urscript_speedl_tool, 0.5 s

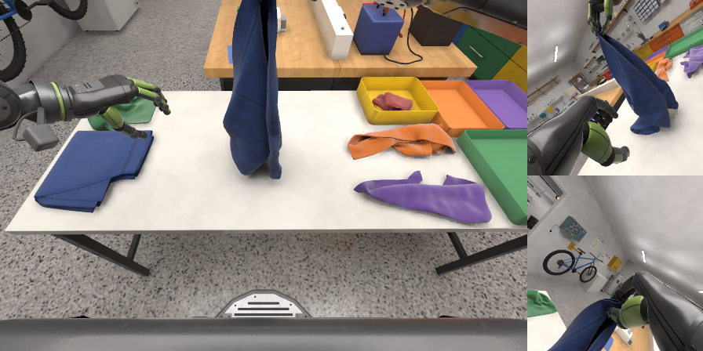R -3 118 452, -46 69 55, -44 -72 54, 0, tips 16 39 124, 20 55 125, 4 54 124, -13 50 122, -27 52 109. L -235 320 364, 29 91 30, -64 42 -64, 55, tips 15 -12 125, 21 -82 126, 4 -82 125, -13 -82 122, -27 -84 110. Base. Head 0 55. Camera 600, 0 82 57, 100 0 0

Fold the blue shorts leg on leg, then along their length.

speedl(in_tool([0.000, 0.000, 0.000, 0.00, 0.00, 0.00]), a=5) # right
rq_move(255) # right
set_thumb([0.000, 0.000, 0.000]) # right
set_index([0.000, 0.000, 0.000]) # right
set_middle([0.000, 0.000, 0.000]) # right
set_ring([0.000, 0.000, 0.000]) # right
set_little([0.000, 0.000, 0.000]) # right
speedl(in_tool([0.000, 0.000, 0.000, 0.00, 0.00, 0.00]), a=5) # left
rq_move(108) # left
set_thumb([0.000, 0.000, 0.000]) # left
set_index([0.000, 0.000, 0.000]) # left
set_middle([0.000, 0.000, 0.000]) # left
set_ring([0.000, 0.000, 0.000]) # left
set_little([0.000, 0.000, 0.000]) # left
set_base([0.000, 0.000, 0.000])
set_head([0.00, 0.00])
